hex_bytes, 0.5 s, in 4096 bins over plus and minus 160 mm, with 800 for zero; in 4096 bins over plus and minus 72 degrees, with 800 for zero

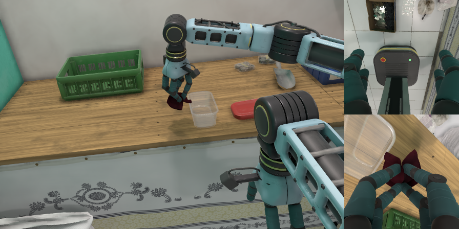R -24 461 870, -5 99 13, -75 5 -66, 0, tips 19 -7 131, 19 9 132, -19 4 132, -19 -5 131. L 137 461 361, 0 100 0, -7 0 100, 112, tips 19 66 131, 19 -66 131, -19 -66 131, -19 66 131. Camera 581, -5 52 85, 100 9 0

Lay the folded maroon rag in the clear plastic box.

88567580B7AE8245CCFFF800800800800800800800800800800800800800800800800800800000800800800800800800800800800800800800
